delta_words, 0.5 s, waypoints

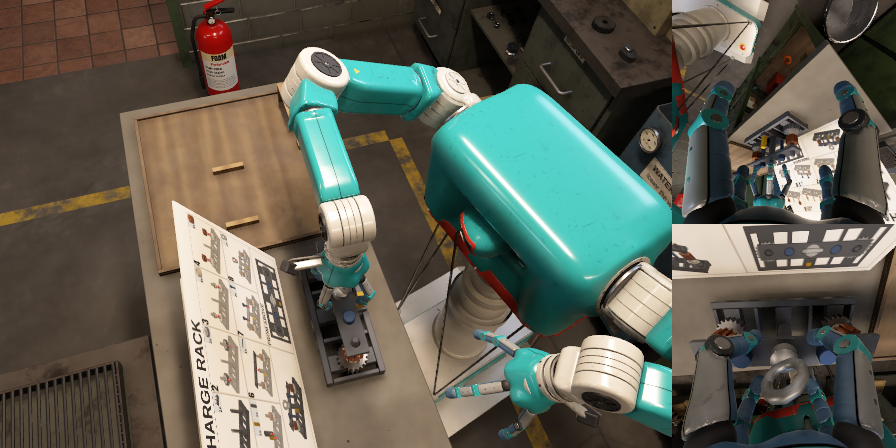R 37 870 415, 0 100 0, 54 0 84, 66, tips 0 -39 124, 40 0 123, 0 40 123, -40 0 123. L 263 818 235, -34 92 20, 20 28 -94, 126, tips 0 73 123, 73 0 123, 0 -73 123, -73 0 123. Camera 1005, 3 85 53, 100 -3 0

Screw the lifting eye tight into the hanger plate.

R right 1 ccw 60 open 1t500500500i500500500m500500500r500500500 L right 0
